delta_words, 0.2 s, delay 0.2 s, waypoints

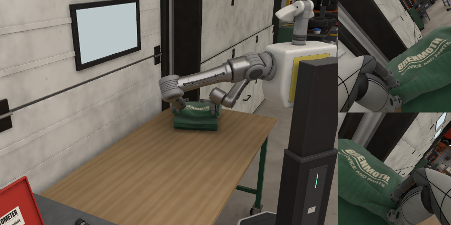R 266 790 1989, 3 96 29, 11 -29 95, 5, tips 17 41 134, 25 61 135, 7 62 135, -11 57 132. L 48 789 2013, 3 96 29, -11 29 -95, 4, tips 17 -43 133, 26 -63 136, 6 -65 136, -12 -57 131. Base. Camera 1697, 0 37 93, 100 1 0

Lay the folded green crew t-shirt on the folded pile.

R down 4 near 7 tipaway 0 close 5t501515495i498490496m500496498r500500500 L down 3 near 6 close 4t501488495i498511496m501506497r500498500 B500500500
